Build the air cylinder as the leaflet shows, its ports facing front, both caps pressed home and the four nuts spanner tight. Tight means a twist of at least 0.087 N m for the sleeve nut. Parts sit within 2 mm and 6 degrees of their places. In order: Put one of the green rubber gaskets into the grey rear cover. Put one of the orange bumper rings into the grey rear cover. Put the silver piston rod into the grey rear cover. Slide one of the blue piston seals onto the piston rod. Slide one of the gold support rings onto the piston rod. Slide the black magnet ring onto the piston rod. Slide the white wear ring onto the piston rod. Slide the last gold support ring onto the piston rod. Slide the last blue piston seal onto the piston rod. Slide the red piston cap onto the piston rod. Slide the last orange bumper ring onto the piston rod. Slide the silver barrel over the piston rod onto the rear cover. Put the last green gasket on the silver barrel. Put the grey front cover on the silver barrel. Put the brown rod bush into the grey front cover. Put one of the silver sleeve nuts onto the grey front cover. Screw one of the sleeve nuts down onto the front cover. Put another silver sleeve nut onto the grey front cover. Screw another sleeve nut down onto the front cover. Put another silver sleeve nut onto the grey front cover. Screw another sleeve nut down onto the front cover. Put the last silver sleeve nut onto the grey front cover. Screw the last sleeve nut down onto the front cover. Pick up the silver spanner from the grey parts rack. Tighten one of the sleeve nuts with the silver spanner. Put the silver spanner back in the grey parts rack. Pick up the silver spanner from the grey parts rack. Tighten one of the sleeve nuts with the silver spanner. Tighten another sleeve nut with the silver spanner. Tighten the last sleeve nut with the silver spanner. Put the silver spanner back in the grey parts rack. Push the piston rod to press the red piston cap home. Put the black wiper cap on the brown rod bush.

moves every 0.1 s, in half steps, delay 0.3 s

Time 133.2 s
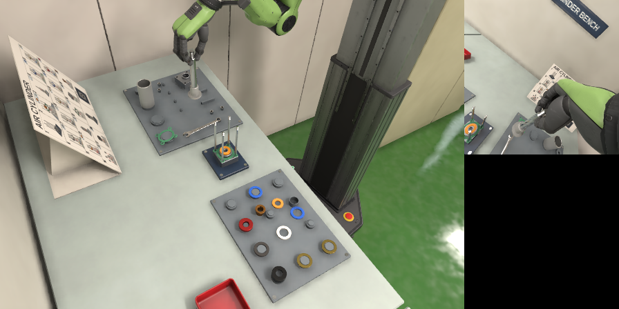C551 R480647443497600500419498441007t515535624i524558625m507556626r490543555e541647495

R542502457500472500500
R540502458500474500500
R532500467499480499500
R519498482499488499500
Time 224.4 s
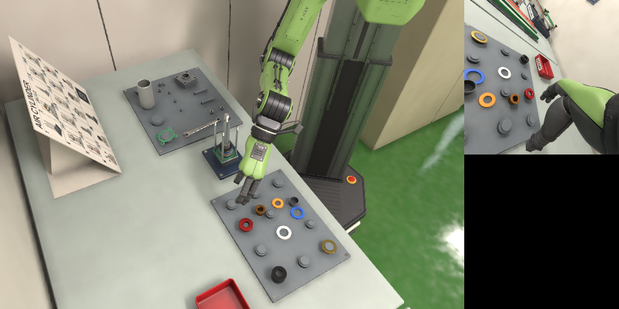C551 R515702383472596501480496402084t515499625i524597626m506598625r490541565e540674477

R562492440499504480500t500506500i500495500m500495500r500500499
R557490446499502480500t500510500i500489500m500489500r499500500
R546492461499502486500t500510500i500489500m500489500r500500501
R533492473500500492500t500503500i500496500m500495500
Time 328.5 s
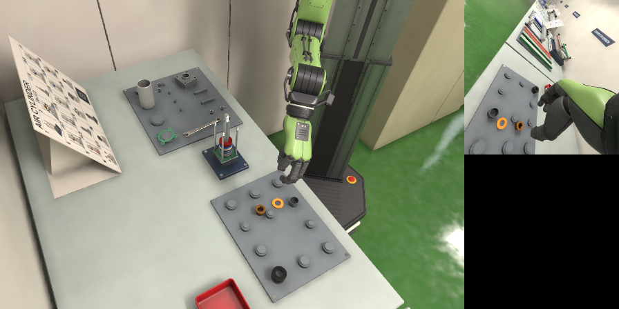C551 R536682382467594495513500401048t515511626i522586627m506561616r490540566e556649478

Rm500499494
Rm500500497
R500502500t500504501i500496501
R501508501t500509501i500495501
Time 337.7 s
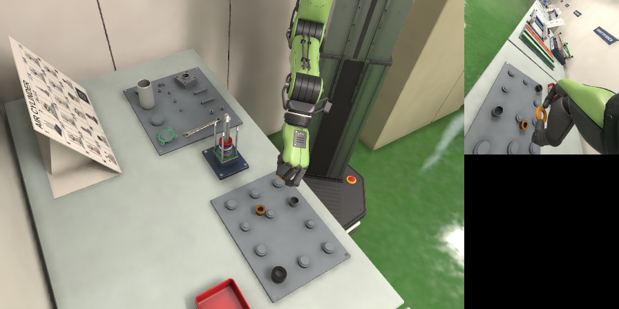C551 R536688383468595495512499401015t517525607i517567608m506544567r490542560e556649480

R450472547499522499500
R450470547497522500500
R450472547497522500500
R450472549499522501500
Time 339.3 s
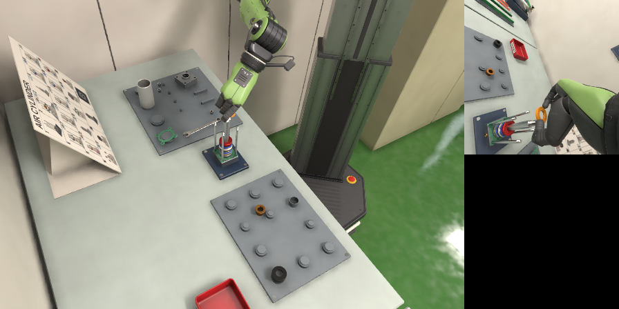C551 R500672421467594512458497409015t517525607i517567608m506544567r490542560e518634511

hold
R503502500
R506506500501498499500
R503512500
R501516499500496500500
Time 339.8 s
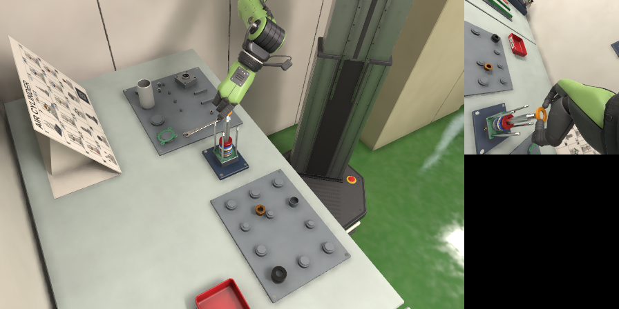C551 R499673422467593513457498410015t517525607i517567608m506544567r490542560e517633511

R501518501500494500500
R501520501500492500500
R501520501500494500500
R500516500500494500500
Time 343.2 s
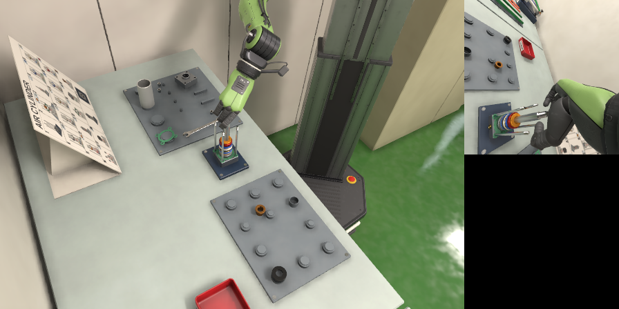C551 R499678422464593510466497406022t517521607i516573608m506544574r490540565e519634514

hold
R499496499500502500500
hold
R500500500
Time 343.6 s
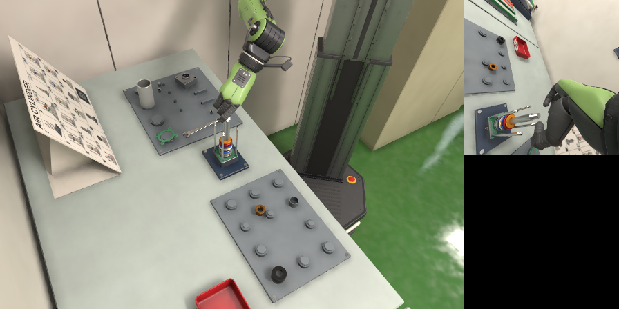C551 R500674422465593511462497408022t517521607i516573608m506544575r490540566e518633513

R495498503500498503500
R482494511499494507500
R466490520499488513500
R449488527498482517500
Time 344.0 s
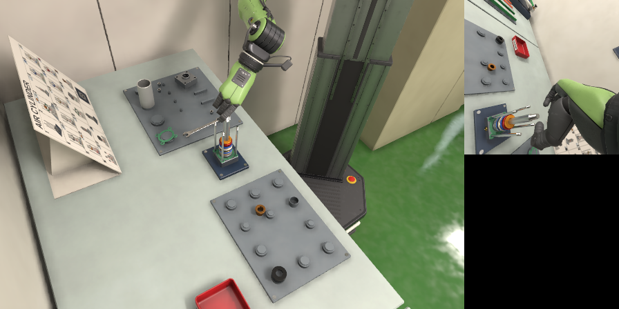C551 R499673422464593512462497408022t517521607i516573608m506544575r490540566e517633513

R438492530500478518500
R427502534502474515500
R424512531505474510500
R423520525504476504500
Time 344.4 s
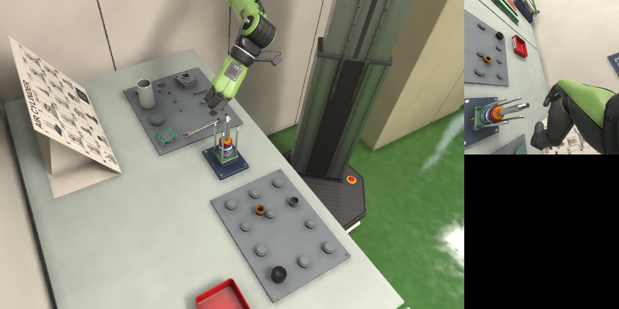C551 R491671426455589507471493404022t517521607i516573608m506544575r490540566e509624518

R428526524504480496500
R430528524502484491500
R433526526501488487500
R435522528499492483500
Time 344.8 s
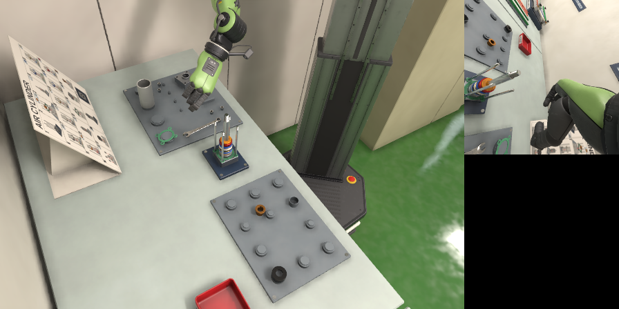C551 R473675433450587501491495401022t517521607i516573608m506544575r490540566e491596520

R437518532500494479500
R440514537500496479500
R441508541502500477500
R443502546501502474500
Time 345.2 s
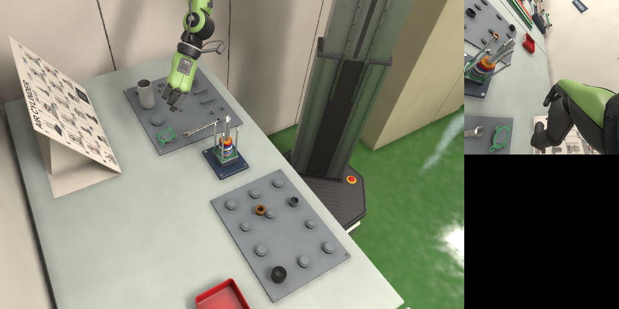C551 R459680439461592497497496400022t517521607i516573608m506544575r490540566e487585516

R443494551500504473500
R445488555500508473500
R449482559501510474500
R454478561501510474500
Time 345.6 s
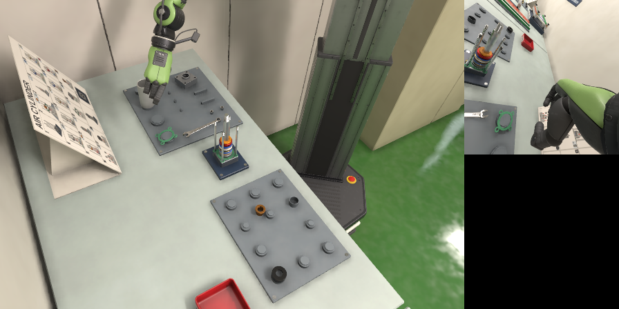C551 R447681448478597498496497400022t517521607i516573608m506544575r490540566e485580513

R462476552500510479500
R472480540501510484500
R484486526501506490500
hold
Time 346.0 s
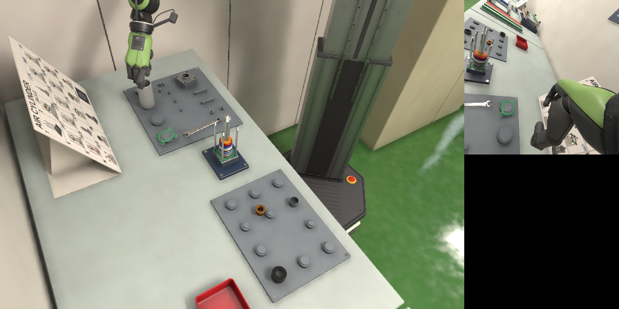C551 R438677460495600499488499401022t517521607i516573608m506544575r490540566e484579512

hold
hold
hold
hold
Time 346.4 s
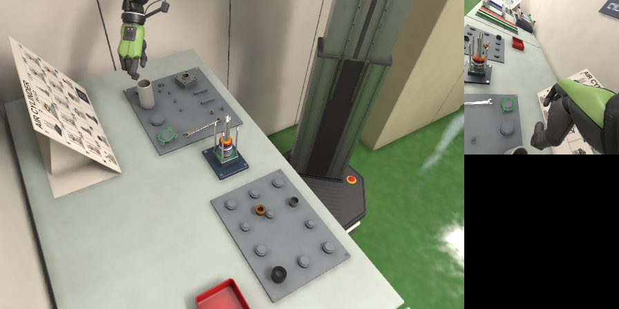C551 R436675464500600499486499401022t517521607i516573608m506544575r490540566e484578512

hold
R501500499
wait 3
B500500495
B500500482
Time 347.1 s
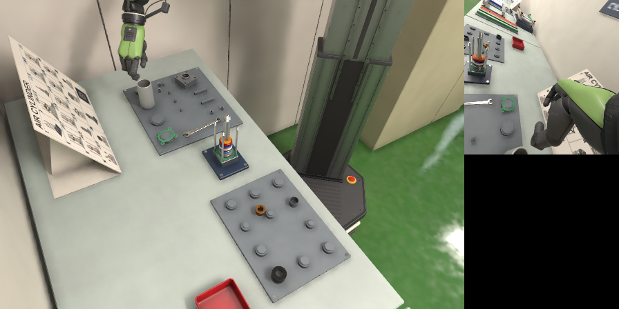C551 R436675463500600500486500401022t517521607i516573608m506544575r490540566e484578512

B500500468
R500500506 B500500463
B500500473
hold
R501498493
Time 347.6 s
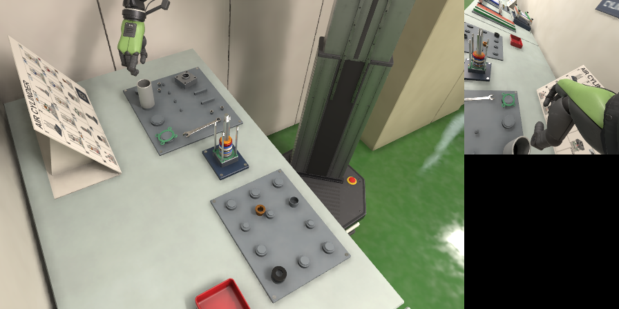C551 R434675474500600500480500402022t517521607i516573608m506544575r490540566e485578521

hold
hold
hold
hold
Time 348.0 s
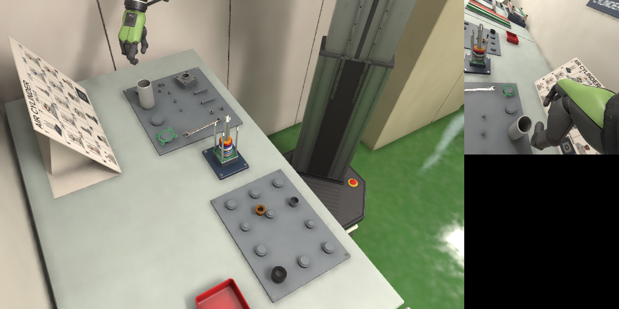C551 R433675480500600499476499403022t517521607i516573608m506544575r490540566e486578524

hold
hold
R501500499
hold
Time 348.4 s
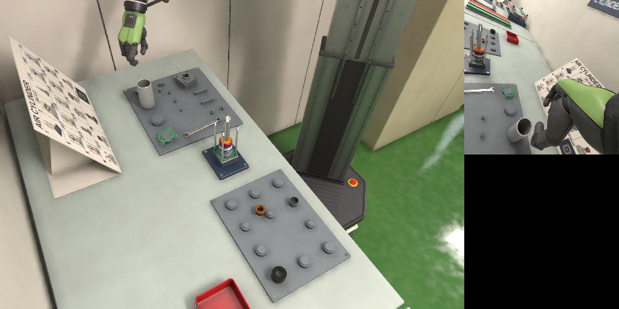C551 R433675480500600499477499403022t517521607i516573608m506544575r490540566e485578523

hold
Rt500499503i500503505m500500503
Rt501491512i501512514m499503520
Rt500479517i501524516m499524541
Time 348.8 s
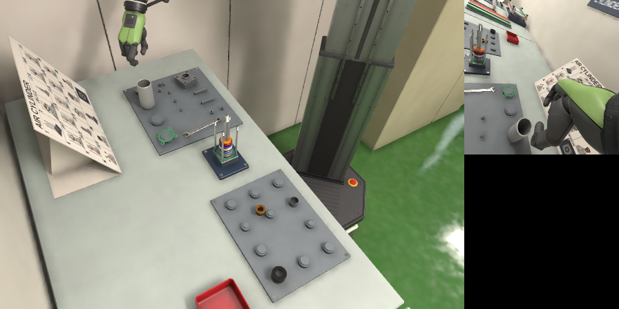C551 R433675480500600500477500403022t517521607i516573608m506544575r490540566e485578524

Rt499473512i507527509m500547543
Rt498478504i505515502m501550527
Ri505507499m501535508
Rt499494499m501521501
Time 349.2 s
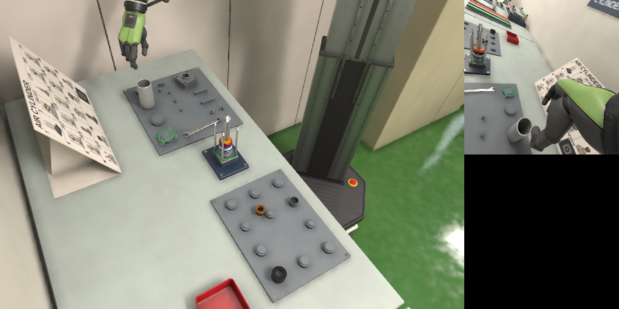C551 R433675480500600500477500403054t517506623i517594625m505556609r490540566e486578524

hold
Rm500505500
R500500497500502500500t500505501i500491501m500493500
R500504497500508500500t500509501m500489500
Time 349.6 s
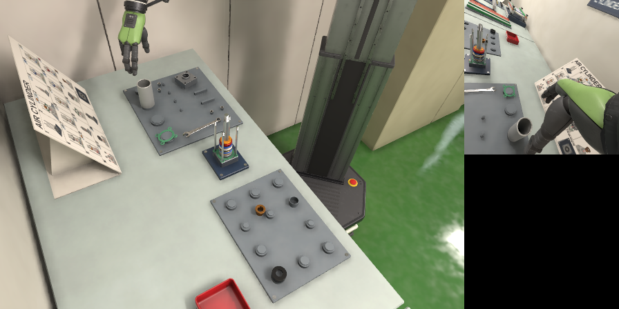C551 R433675480500600500477499403096t515488623i523606624m506604625r490540566e486578524

R501510496500514500500t500515501i500487501m500488500
R500512497500516500500t500513500i500488500m500488500
R500510500500514500500t500511500i500489500m500489500
Rt500505500i500498500m500497500r500500499
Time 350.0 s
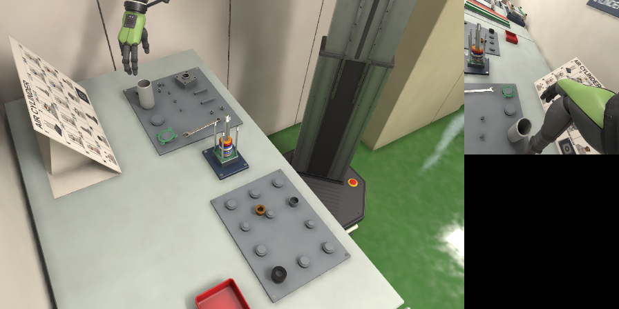C551 R433676479500600500473500404087t515495624i523597625m506597625r490540566e486579524

Rt500503500i500499500m500499500r500500501
Rt500503500i500498500m500499500r500500501
Rt500508500i500495500m500496500r500500498
R501500499t500501500i501500500m500499500r500500499
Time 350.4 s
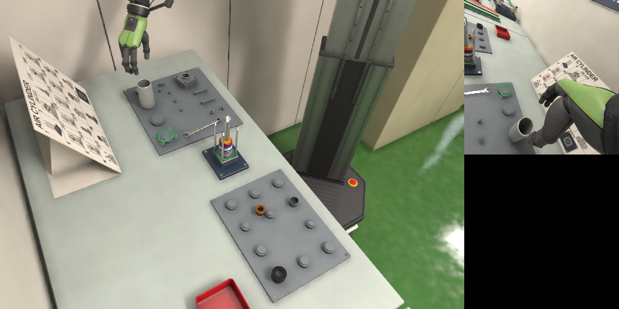C551 R433678479500600500466500406064t516508624i523587626m506588625r490540566e486579524

Ri500501500m500499500
R500506500i500501500r500500501e499506499
R500520500e499520499
R500538500e500536500
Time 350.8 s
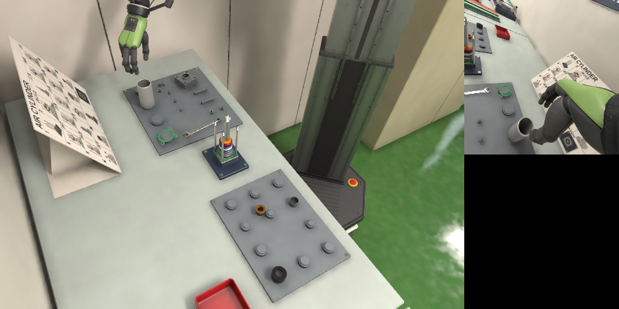C551 R433678479500600500466500406058t515512624i524584625m506585625r490540565e486579524

R500552500e501548501
R499560499e503552505
R499556499e502550504
R499550499e500546500
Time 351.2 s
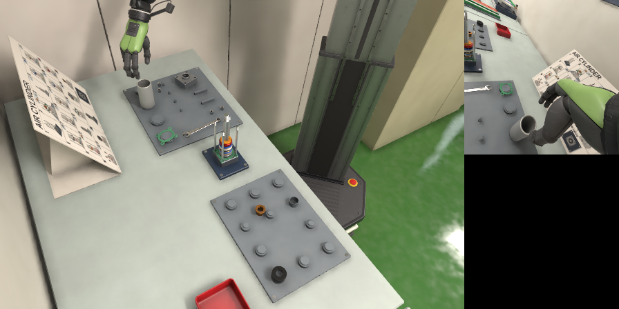C551 R434685479499600500466500406060t515510624i524585625m506585625r490540566e486586525

R499546499e499544499
R497540497e497540495
R499526499e497528495
hold
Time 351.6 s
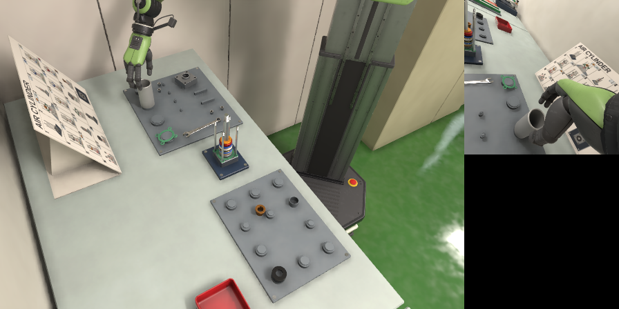C551 R434695479499600500465499406060t515510624i524585625m506585625r490540566e486596525

R500498500
hold
hold
hold
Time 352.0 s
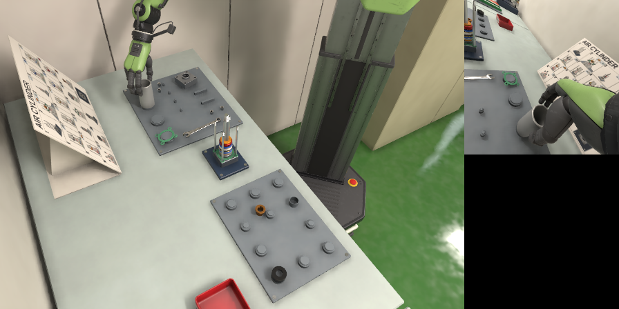C551 R433698479500600500466500406060t515510624i524585625m506585625r490540566e486600524

R500500500
R500494500
R501492501
R503494500
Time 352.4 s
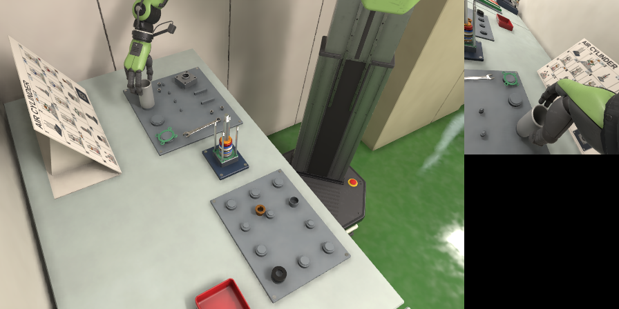C551 R433698479500600500466500406060t515510624i524585625m506585625r490540566e486600524

hold
hold
Rt500501500m500499500
Rt500510500i500491500m500491500
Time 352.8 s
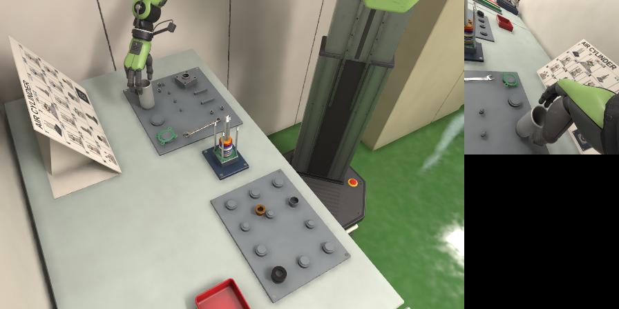C551 R433697479500600500466500406060t515510624i524585625m506585625r490540566e486599524

Rt500512500i500488500m500488500
Rt500511500i500488500m500488500
Rt500502500i500499500m500499500
Rt500510498i499498499m500497498r500500498
Rt501519496i499494498m500494497r500500497
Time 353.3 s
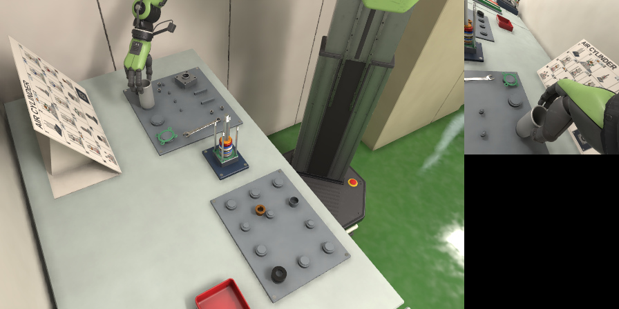C551 R433697479500600500466500406043t515518624i524575626m506576626r490540566e486599524

Rt501520495i499492498m500491497r500500497
Rt501521495i499488498m500488497r500500497
Rr500500497
Rt502520496r500500497
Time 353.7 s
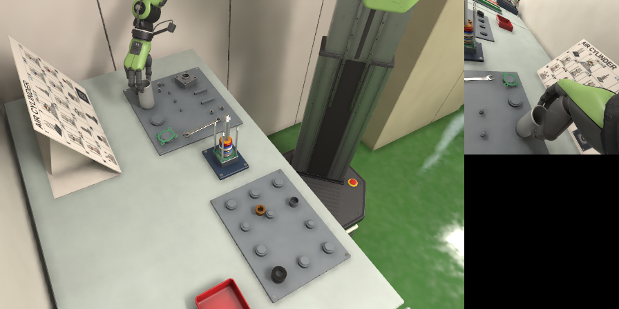C551 R433697479500600500466500406040t515520624i523575625m506576625r490540563e486599524

Ri499489498r500501497
hold
Rt502521495i499490498r500501498
R500494500
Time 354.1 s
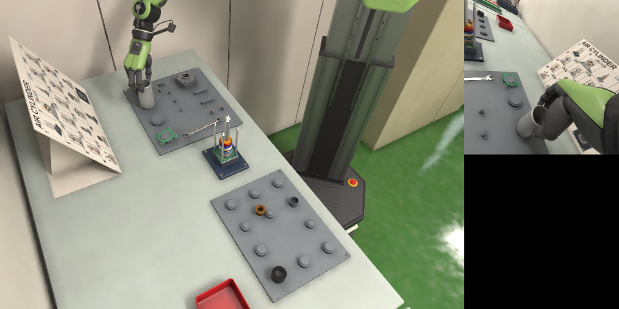C551 R433697479500600500466500406040t515520624i524574625m506575625r490540560e486599524

R500480500r500501498e500480500
R500464500e499464499
R503450500e498454496
R503440500e497448495
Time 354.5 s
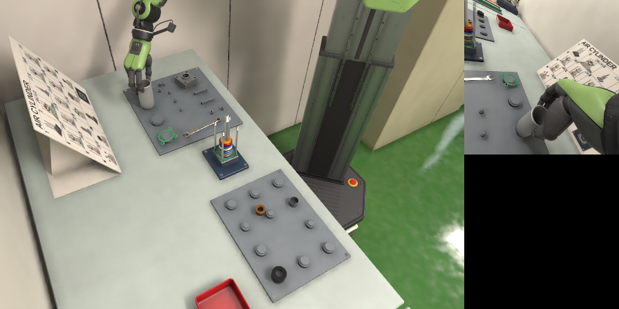C551 R433697479500600500466500406040t515520624i524574625m506575625r490542557e486597524

R503442500e497448495
R504448501e500452497
R504452501e500454500
R503458503e500456503
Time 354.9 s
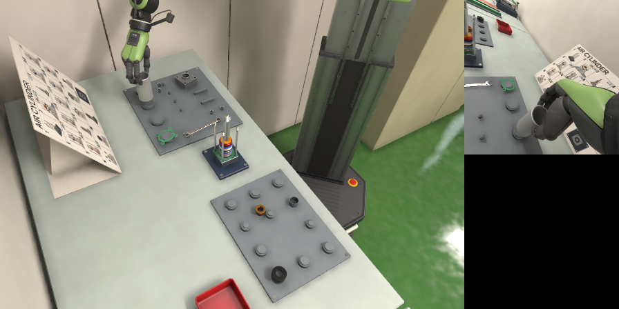C551 R433686479501600500466500406040t515520624i524574625m506575625r490542556e486587524

R504472501e502468504
hold
hold
hold
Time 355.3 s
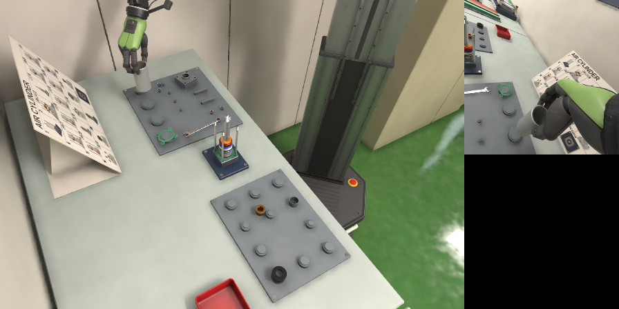C551 R433677479500600500466500406040t515520624i524574625m506575625r490542556e486578524

R499498499
hold
R504496496
R511494488500496497500
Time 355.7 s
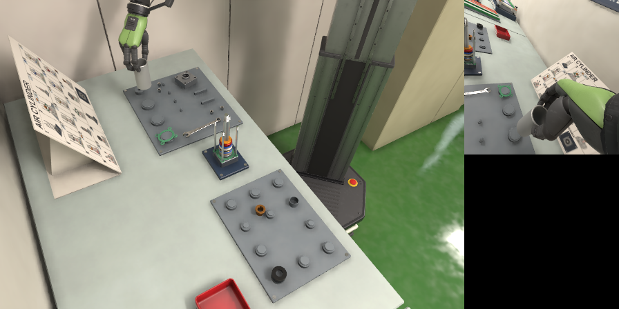C551 R433677479500600500466500406040t515520624i524574625m506575625r490542556e486578524

R520492475497492495500
R526488462497488492500
R534484453495484490500
R541482448494482489500
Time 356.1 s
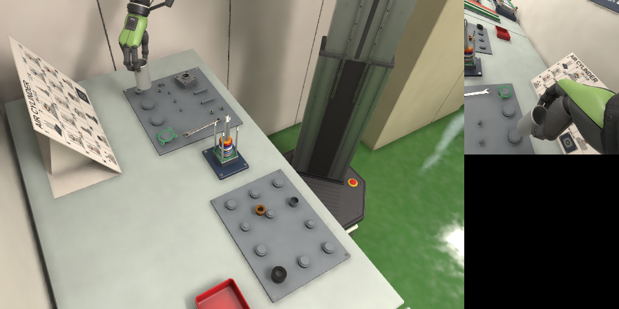C551 R435676478501600499467500405040t515520624i524574625m506575625r490542556e486577524

R542480447494482489500
R545478447494482489500
R545476447494482489500
R547474448494482489500
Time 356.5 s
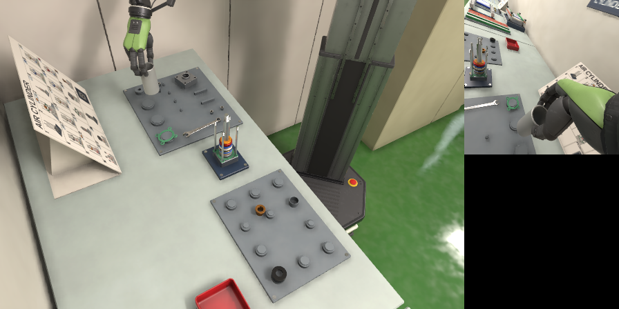C551 R442673468508600496478498402040t515520624i524574625m506575625r490542556e484575520

R547474451495482490500
R548474452495482490500
R548470452494482492500
R548470452495482493500
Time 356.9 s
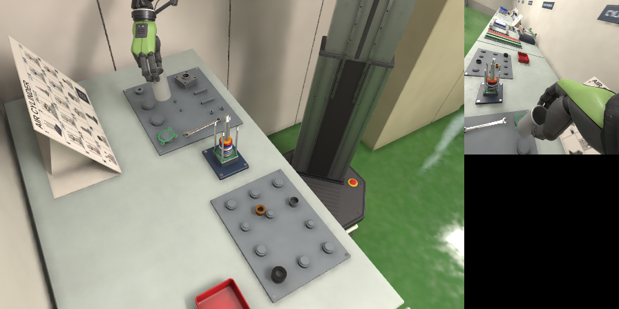C551 R451669458515599494489495401040t515520624i524574625m506575625r490542556e483572517

R548468452495482493500
R550468453497482495500
R549468455496482496500
R550466456496480496500t503521495r500501500
